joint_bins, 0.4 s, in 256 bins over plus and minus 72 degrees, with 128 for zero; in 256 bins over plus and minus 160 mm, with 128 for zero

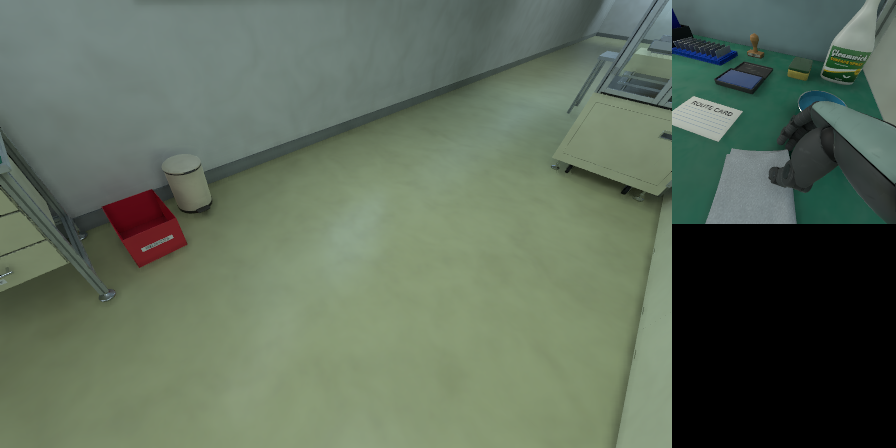R joints 39 43 35 -33 -42 36, 613 -301 886, 17 43 -88, 81 -57 -12, 33, tips 15 22 125, 23 70 125, 5 71 126, -13 71 121, -33 72 109. Torso joints 380. Base. Camera -975 317 1430, 10 -73 -68, -98 -18 6

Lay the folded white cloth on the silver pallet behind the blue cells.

125 114 169 131 106 120 90 128 128 128 128 128 128 128 128 128 128 128 128 128 128 128 128 128 128 128
